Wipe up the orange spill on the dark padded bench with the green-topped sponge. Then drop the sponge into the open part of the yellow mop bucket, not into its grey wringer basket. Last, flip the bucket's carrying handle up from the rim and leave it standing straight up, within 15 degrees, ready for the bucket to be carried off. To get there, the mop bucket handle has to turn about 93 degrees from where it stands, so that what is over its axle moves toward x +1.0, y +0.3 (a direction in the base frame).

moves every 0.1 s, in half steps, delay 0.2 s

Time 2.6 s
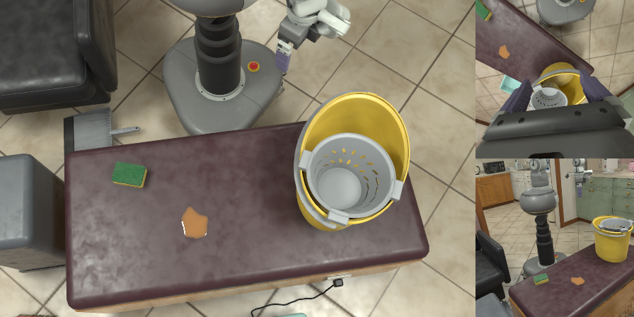C570 R533719393500600500559500580094e516585426

hold
R500502500
R500510500e500510500
R500522500e500524500
R500536500e498538502
R500548500e500548500
R500560500e504556494
R500564500e506560492
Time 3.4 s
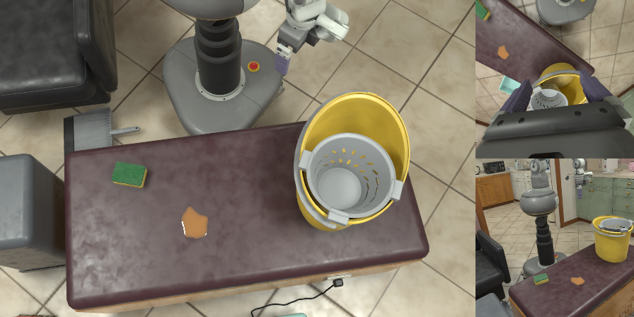C570 R533725393500600500559500580094e516590426

R500560500e504558494
R500554500e500554498
R500552502e500552500
R500550502e498550502
R500552500e500552502
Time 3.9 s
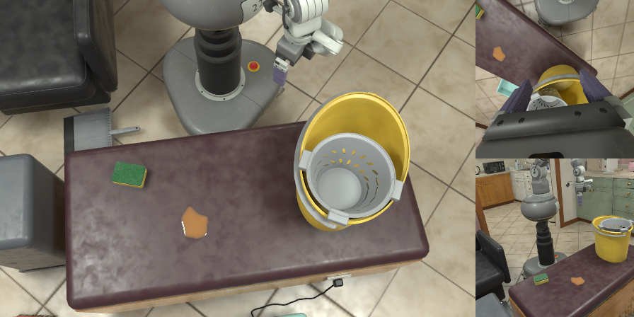C570 R533738393500600500559500580094e517602425

R500552500e498554502
R500554500e500556500
R500554500e500554500
R498554500e500554500
R498552500e500554500
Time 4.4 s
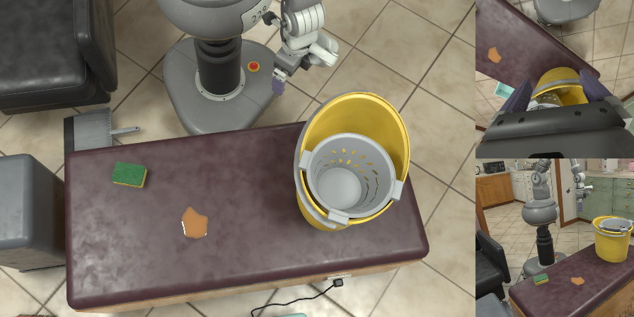C570 R533749393500600500559500580094e517614425

R500552500e498552500
R500550500e500552500
R500552500e500552500
R500552500e500552502
R500552502e500554502
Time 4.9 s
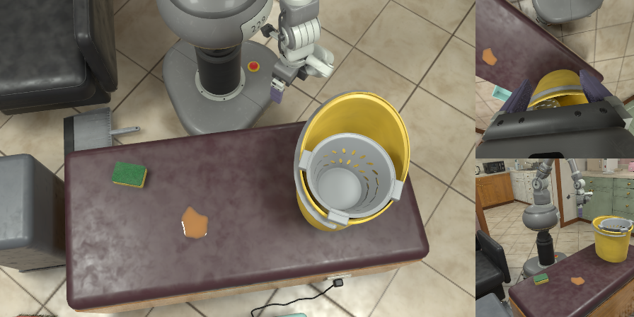C570 R533760393500600500559500580094e517625425

R500548500e498550504
R500540500e494546508
R500528500e494534508
hold
hold
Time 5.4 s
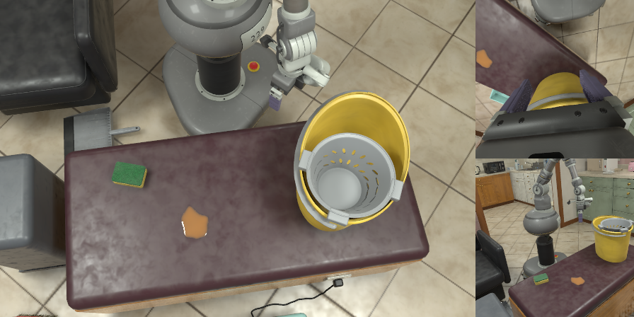C570 R533770393500600500559500580094e516635426

hold
hold
hold
hold
R474510493500498498500
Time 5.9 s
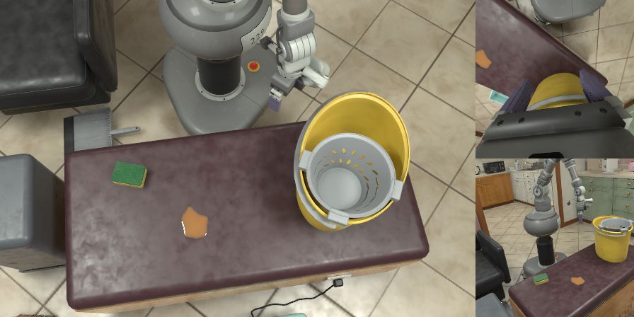C570 R533770393500600500559500580094e516636426

R445520484498494496500
R409530474498490494500
R391536468498488494500
R379540467498488494500
R375542465496486494500
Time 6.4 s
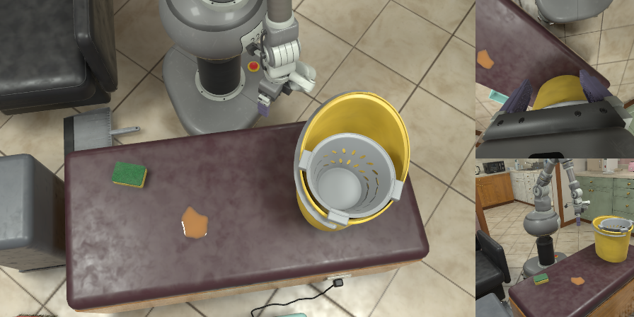C570 R521775389503600499556499583094e508637419

R375540465496486492500
R375540465496486492500
R375540465498488494500
R377542467496488494500
R377542467496488494500
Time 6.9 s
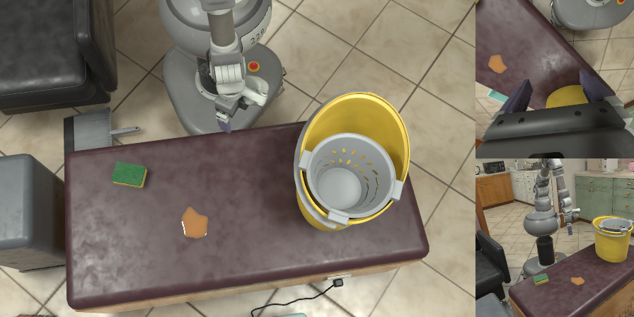C570 R494784382508600498547498588094e482645408

R377542467496486492500
R375540465498486494500
R375540465498486494500
R375540465496488494500
R375542465496488492500
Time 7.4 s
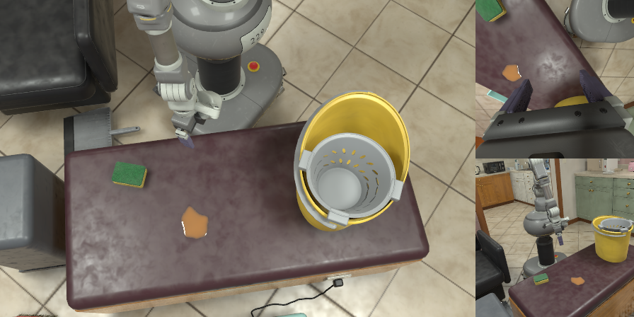C570 R468792374513599497537498593094e455655407

R375542467496488492500
R375542467496488494500
R377540467496488494500
R377540465496488494500
R375540465496486494500
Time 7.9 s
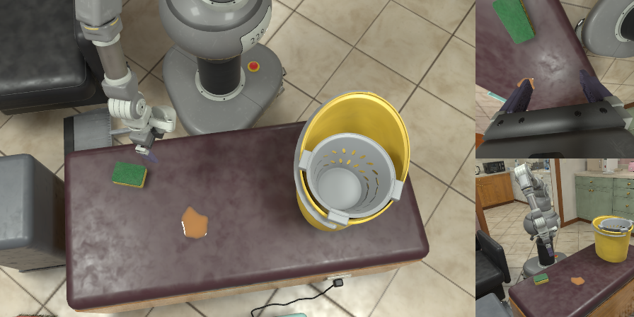C570 R442801367519598496528498596094e432671412

R377542465496486494500
R383548467496488494500
R395556468496488494500
R431560477
R469560485
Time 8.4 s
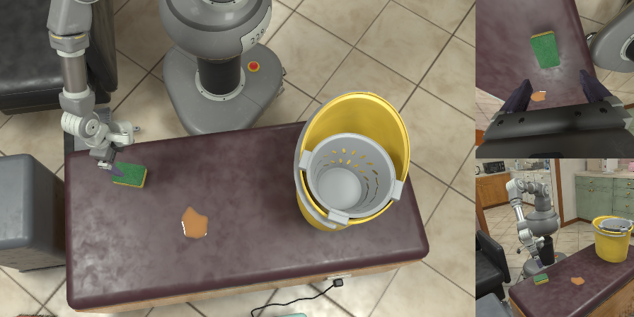C570 R416811360525597496519499598094e418692417

R498542494
R504522496
hold
hold
R508518500
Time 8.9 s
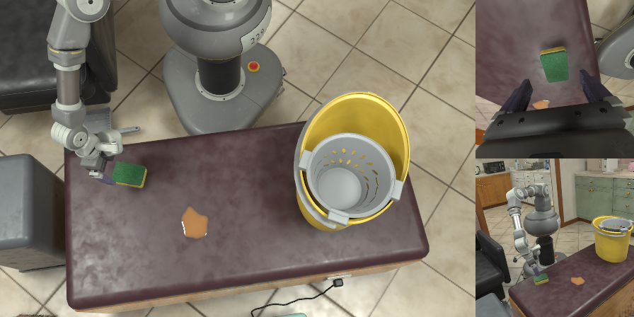C570 R412819358526597496517500599094e417702416

R514538499
R520558499
R518564499
R520566499
R520568499
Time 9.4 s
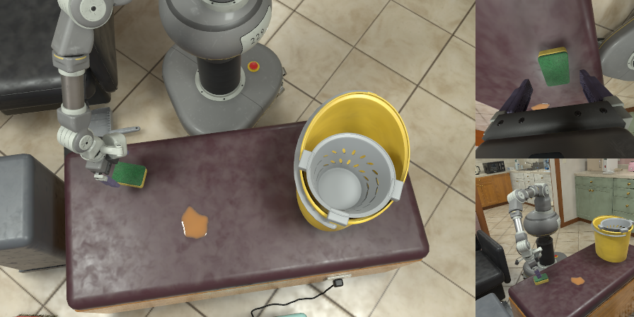C570 R414827358526597496517500599094e418708414

R518560499
R516550501
R510530500
R506514500
hold
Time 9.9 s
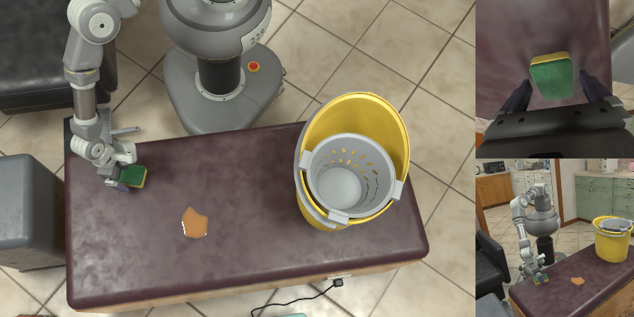C570 R418839358526597496517500599094e420717412

R500500500500500500460
R500500500500500500460
R500500500500500500460
R500498500500500500460
R500498500500500500477
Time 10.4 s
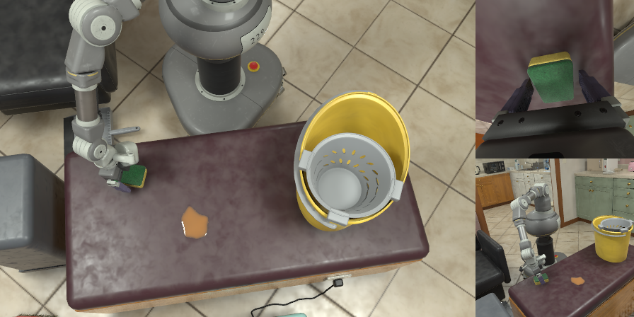C570 R418840357526597496517500599069e420718411

hold
hold
hold
R500498502
R500486502
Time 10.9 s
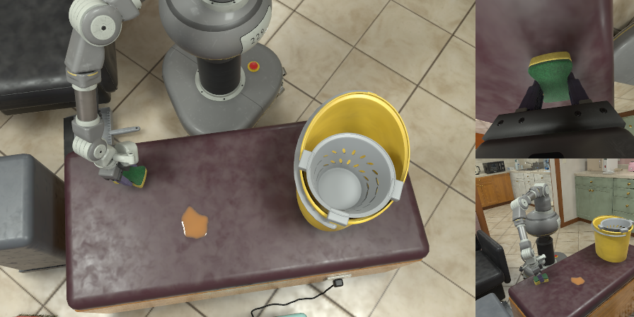C570 R418839357526597496517500599047e420718411

R500472500
R506456496
R512450492
R512462492
hold
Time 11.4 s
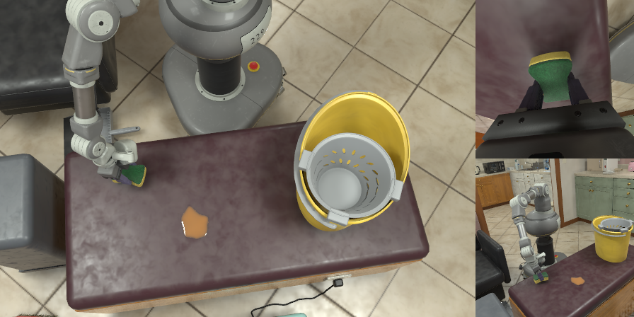C570 R419833357525597496517500599047e420712412

hold
hold
R508498492500510500500
R513500483500522500500
R523500471500534500500
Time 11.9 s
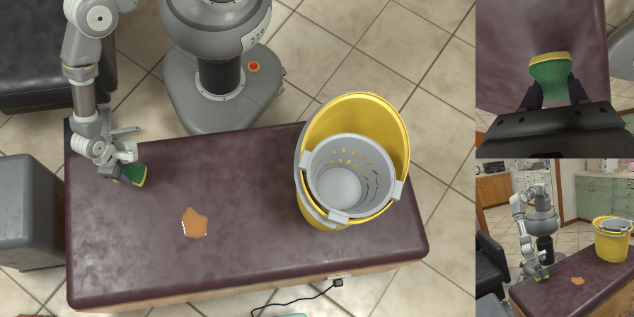C570 R420831356525597496518500598047e420710411

R525500467500542500500
R529500463500546500500
R529500461500548500500
R529500461498548500500
R529500461498546500500
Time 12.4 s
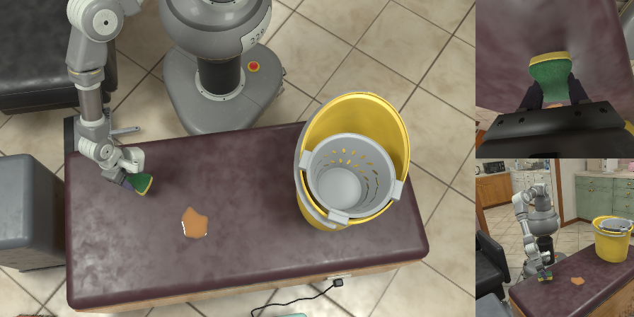C570 R425831349523597489546499589047e424708407

R531500463498546500500
R529502463500546500500
R531500463500548500500
R529500461500548500500
R529500461500548500500
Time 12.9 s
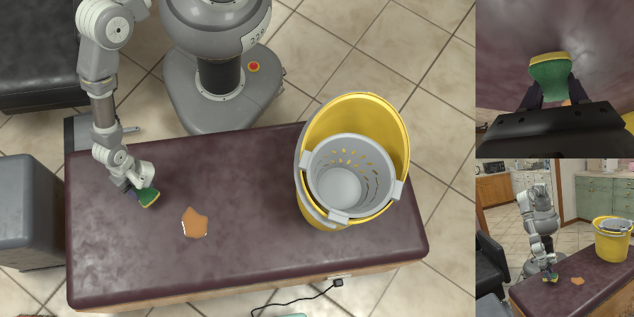C570 R431832341518597481574500568047e431706400

R527500463500546502500
R527500463500546502500
R529500463500546502500
R529502463498548500500
R529500463498548500500
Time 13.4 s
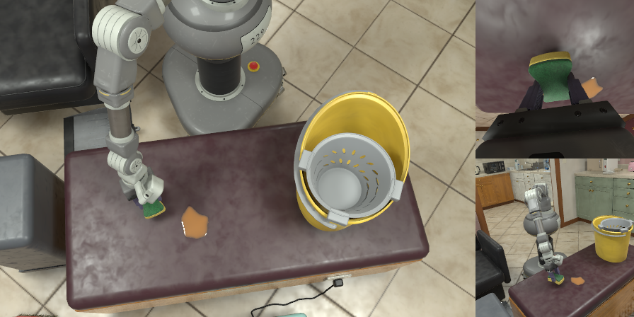C570 R437832333510597477592500538047e442705392

R529500465500546500500
R529500463500546502500
R529502465500546502500
R531506465500546502500
R533516469500542500500
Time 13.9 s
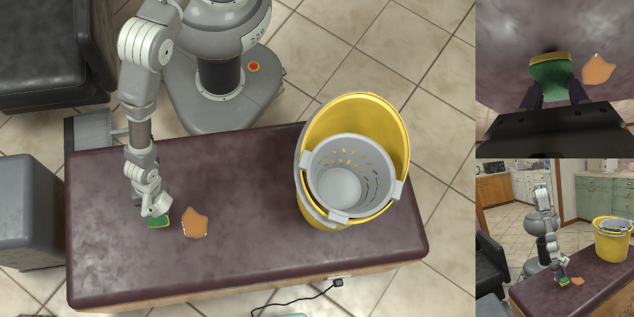C570 R443832325501597474600500504047e456705385

R535530471500534500500
R531540481498522500500
R528544487
R532532493
R542516492
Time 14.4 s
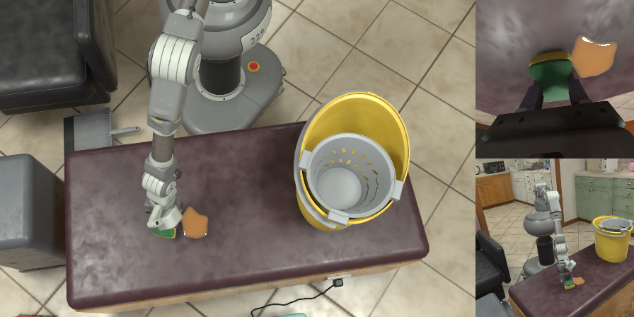C570 R450838320496597475598499481047e469713381

R564506490
R584506487
R599504482
R603504482
R599504482
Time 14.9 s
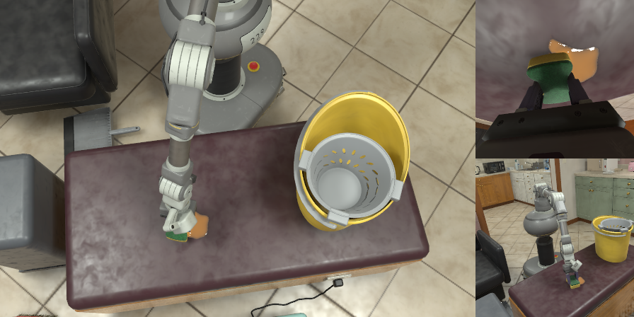C570 R463840317495596474598500481047e479714379

R592504486
R574504503
R557504524
R528502543
R502502550
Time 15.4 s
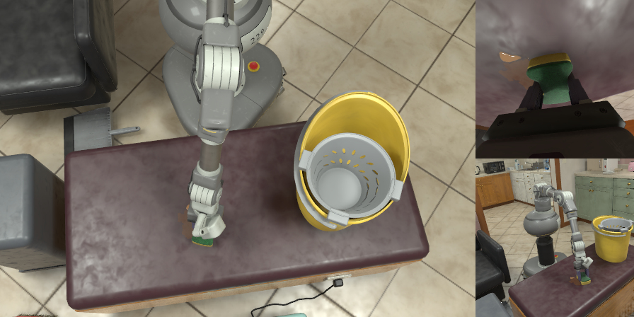C570 R480840316495596474598500481047e492714379

R468504545
R439504532
R415504525
R403502522
R403502522
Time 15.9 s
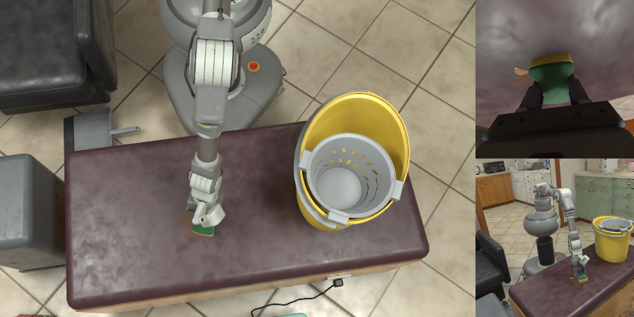C570 R474840323495596474598500481047e485710379

R411502517
R428502507
R446502496
R475502483
R503502478
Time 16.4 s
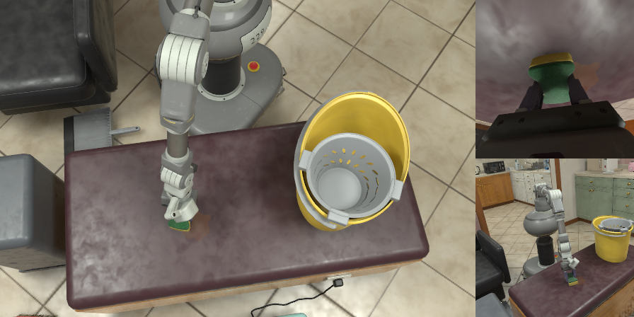C570 R457840326496596474598499481047e470710381

R535502477
R561504480
R585502481
R597504482
R597502482
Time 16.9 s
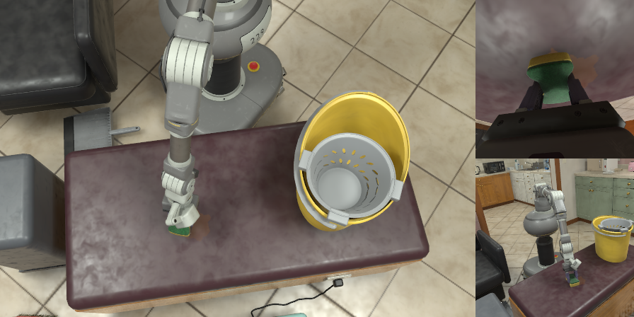C570 R464840321495596474598500481047e478712379

R589504485
R570502489
R552500492
R530482495
R516462497
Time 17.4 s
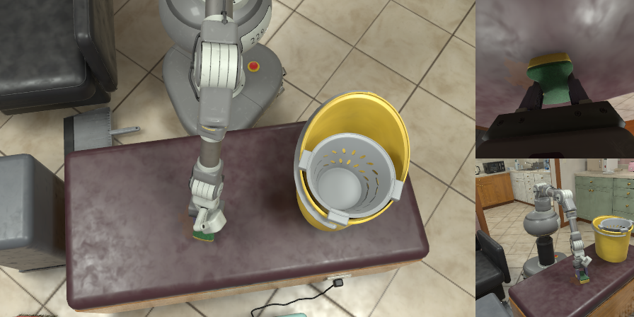C570 R480840318495596474598500481047e492713378

R506438502500498500500
R504426504
R502442504502498500500
hold
hold
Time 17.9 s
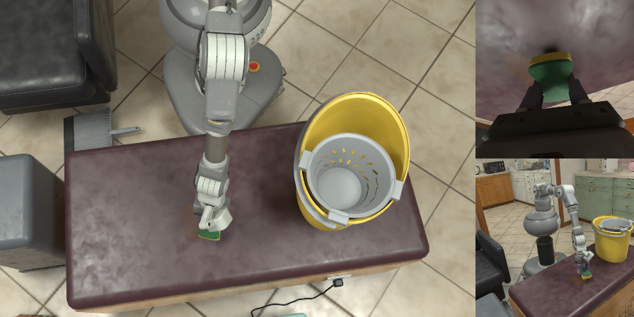C570 R483829318495596474598500482047e494702379

hold
R515458515500490500500
R527424529500482500500
R527422529500482500500
R517456519500488500500
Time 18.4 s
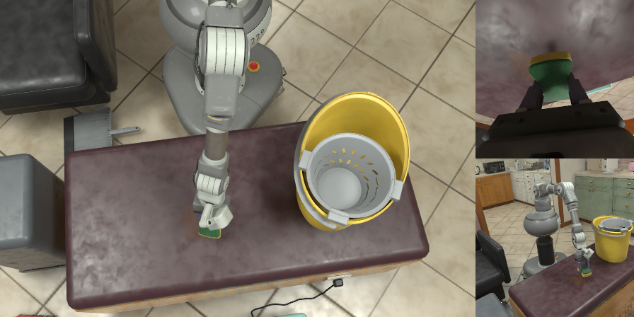C570 R484823320497597474599500486047e494695380

hold
hold
hold
R513480520500492500500
R528460541500484500500
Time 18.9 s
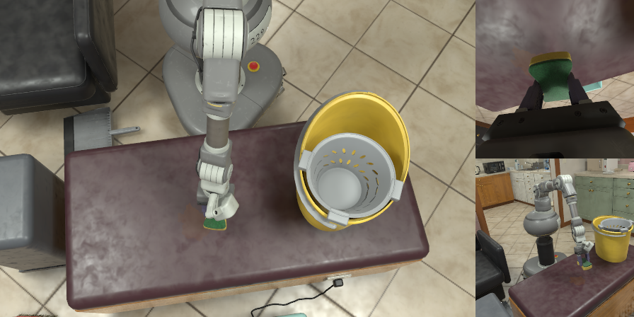C570 R486818323498597474600500492047e493689381

R545434566500474500500
R555422582502468500500
R562414590502464500500
R564412594502464500500
R564412596502464500500
